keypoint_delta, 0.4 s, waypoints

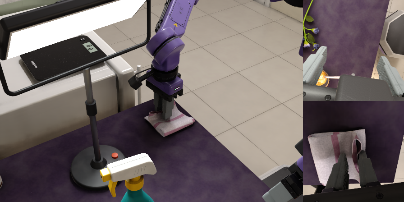R 36 665 768, 0 100 0, -66 0 75, 22. L 240 492 379, -19 94 29, 83 0 55, 94. Camera 1448, 0 63 77, 100 0 0

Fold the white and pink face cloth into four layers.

R491493511499500501499500501 L500500500
